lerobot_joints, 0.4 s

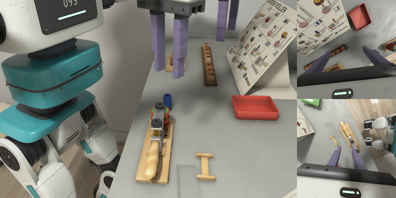R joints 121 17 -102 86 -60 90 -7, 448 -48 1056, -1 0 -100, -96 29 0, 42. L joints 96 58 -73 92 -86 112 -144, 466 348 1031, 0 0 -100, 0 -100 0, 128. Torso joints 327. Base. Camera 665 -502 1272, -44 74 -50, 87 49 -4
{"right_j1.pos": 121.1, "right_j2.pos": 17.2, "right_j3.pos": -102.0, "right_j4.pos": 86.2, "right_j5.pos": -60.2, "right_j6.pos": 90.5, "right_j7.pos": -7.0, "right_grip.pos": 33, "left_j1.pos": 96.2, "left_j2.pos": 57.9, "left_j3.pos": -73.2, "left_j4.pos": 92.2, "left_j5.pos": -85.5, "left_j6.pos": 111.9, "left_j7.pos": -144.3, "left_grip.pos": 100, "t1.pos": 326.9, "forward.pos": 0.0, "left.pos": 0.0, "turn_left.pos": 0.0}

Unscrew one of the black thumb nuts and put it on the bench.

{"right_j1.pos": 124.3, "right_j2.pos": 13.8, "right_j3.pos": -109.0, "right_j4.pos": 91.7, "right_j5.pos": -56.4, "right_j6.pos": 80.7, "right_j7.pos": 49.1, "right_grip.pos": 33, "left_j1.pos": 96.3, "left_j2.pos": 57.9, "left_j3.pos": -73.2, "left_j4.pos": 92.1, "left_j5.pos": -85.5, "left_j6.pos": 112.0, "left_j7.pos": -144.3, "left_grip.pos": 100, "t1.pos": 326.2, "forward.pos": -0.3, "left.pos": 0.0, "turn_left.pos": 0.0}
